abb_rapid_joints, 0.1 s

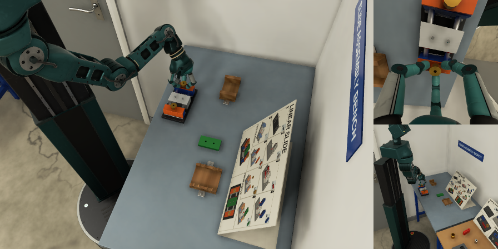R joints -109 30 63 -40 -92 -94, -7 463 73, -1 -1 -100, -94 -35 1, 28, tips 0 -23 151, 19 11 151, -19 11 152. Torso joints 844. Base. Camera 791 79 1128, -49 23 -84, 51 86 -6
MoveAbsJ [-109.0,30.4,63.5,-39.5,-92.3,-93.8], vmax, fine, tool0;
g_MoveTo 28.1;
Set_thumb [0.0,-23.2,151.2];
Set_index [18.6,10.7,151.2];
Set_middle [-19.4,11.2,151.7];
Set_torso [843.8];
Set_base [0.0,0.0,0.0];

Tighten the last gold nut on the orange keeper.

MoveAbsJ [-108.0,23.2,75.5,-34.3,-77.6,-120.2], vmax, fine, tool0;
g_MoveTo 31.9;
Set_thumb [0.0,-23.8,150.9];
Set_index [21.6,11.7,152.2];
Set_middle [-21.6,11.7,152.3];
